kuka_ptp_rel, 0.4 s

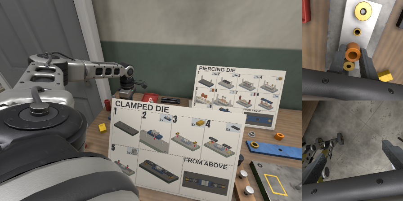R joints 101 -7 63 102 72 115 78, 305 -461 369, 0 0 -100, 0 -100 0, 110. L joints 69 87 -87 77 92 -73 -62, 353 586 78, 0 1 -100, -79 -61 0, 26. Torso joints 481. Base. Head 52 36. Camera 94 69 520, 50 64 -58, 79 -62 0

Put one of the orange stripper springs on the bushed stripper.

L: PTP_REL {A1 -0.13, A2 -0.17, A3 -0.02, A4 -0.05, A5 0.31, A6 -0.21, A7 0.01}
L: GRIP(49.0)
